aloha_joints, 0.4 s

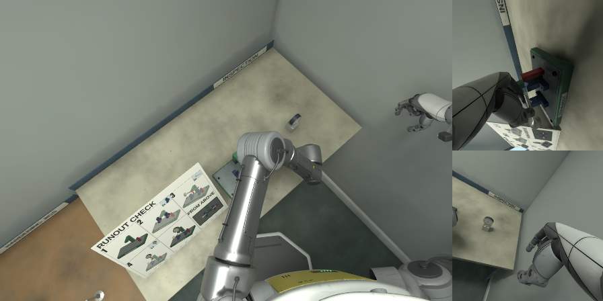R joints 27 81 -1 105 -96 78 -172, 547 -404 332, 1 0 -100, 96 29 0, 29, tips 13 19 133, 16 82 135, 7 47 80, -11 43 71. L joints 100 1 -123 91 104 -105 107, 489 79 86, -52 75 -42, -84 -54 8, 0, tips 17 -42 132, 18 -59 133, 7 -49 68, -11 -46 60. Torso joints 792. Base. Camera 237 192 1118, 33 -2 -94, -11 -99 -2
[1.749, 0.020, -2.146, 1.581, 1.815, -1.833, 1.865, 0.00, 0.017, -0.042, 0.132, 0.018, -0.059, 0.133, 0.007, -0.049, 0.068, -0.011, -0.046, 0.060, 0.469, 1.415, -0.020, 1.839, -1.668, 1.368, -3.001, 0.28, 0.013, 0.019, 0.133, 0.016, 0.082, 0.135, 0.007, 0.047, 0.080, -0.011, 0.043, 0.071, 0.792, 0.000, 0.000, 0.000]

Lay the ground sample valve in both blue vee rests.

[1.739, 0.028, -2.170, 1.561, 1.776, -1.833, 1.805, 0.00, 0.020, -0.076, 0.114, 0.025, -0.024, 0.111, 0.007, -0.049, 0.068, -0.011, -0.046, 0.060, 0.468, 1.415, -0.019, 1.840, -1.667, 1.368, -3.001, 0.28, 0.014, 0.019, 0.133, 0.016, 0.082, 0.135, 0.007, 0.047, 0.079, -0.011, 0.043, 0.071, 0.792, 0.000, 0.000, 0.000]
